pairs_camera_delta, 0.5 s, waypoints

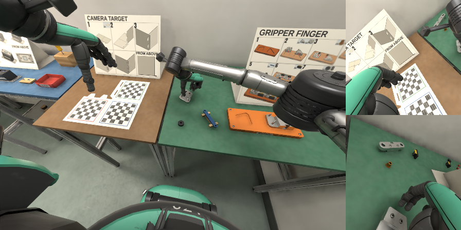R 77 -119 567, 2 60 80, 71 -57 41, 45, tips 15 17 124, 24 76 126, 6 77 125, -10 40 66, -21 39 60. L -204 -119 334, 2 60 80, -17 79 -59, 96, tips 15 12 123, 21 -106 124, 4 -106 125, -13 -107 122, -28 -104 102. Base. Camera 422, -2 -60 -80

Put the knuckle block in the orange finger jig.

R: position x=+1 y=+9 z=+11 rotation rx=+0.1 ry=+0.0 rz=+0.0 grip=-1 thumb thumb_x=+0 thumb_y=+1 thumb_z=+0 index index_x=+0 index_y=-2 index_z=+0 middle middle_x=+0 middle_y=-1 middle_z=+0 ring ring_x=+0 ring_y=+0 ring_z=+0 little little_x=+0 little_y=+0 little_z=-1 | L: position x=+0 y=+0 z=+0 | base forward=+0 left=+0 turn_left=+0.0
